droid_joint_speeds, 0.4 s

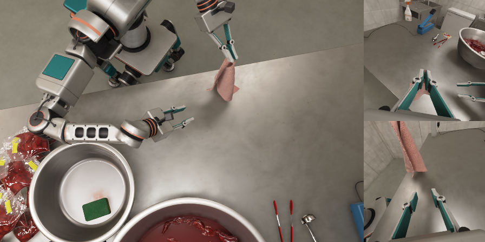R joints 130 81 -89 109 -72 78 -62, 591 -327 145, 30 71 -64, 92 -39 1, 43. L joints 143 3 -75 91 -142 109 36, 632 -106 305, 73 -24 -64, -31 -95 0, 5. Torso joints 131. Camera 748 -588 1219, -14 21 -97, 83 55 0

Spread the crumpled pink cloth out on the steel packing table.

[-0.16, -0.48, -0.05, 0.05, -0.01, -0.26, 0.09, 0.70, 0.00, 0.00, 0.00, 0.00, 0.00, 0.00, 0.00, 0.95, 0.000]
